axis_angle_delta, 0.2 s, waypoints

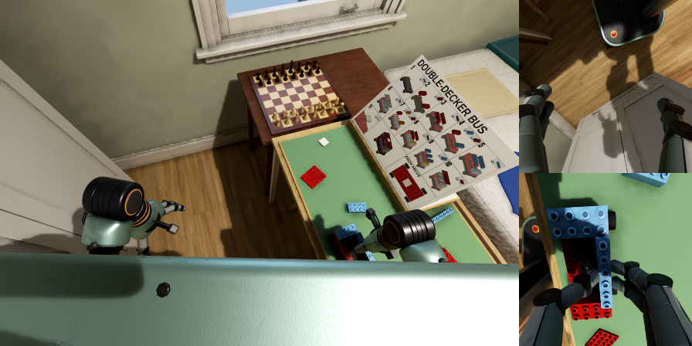R 246 -313 96, 1 -4 -100, 32 -95 4, 9, tips 0 -14 145, 12 12 147, -12 12 147. L 258 257 196, 0 0 -100, -93 36 0, 126, tips 0 75 145, 12 -74 147, -12 -74 147. Base. Camera 114 1 817, 46 1 -89, 2 -100 0

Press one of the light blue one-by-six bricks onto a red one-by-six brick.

right position: 0.0 0.0 -0.3; rotation: 0.29 -0.96 0.02 0.7; gripper: 0.0; thumb: 0.0 2.8 -1.6; index: 0.0 -2.4 -1.2; middle: 0.0 -2.3 -1.2
left position: 0.0 0.0 0.0
base: 0.0 0.0 0.0
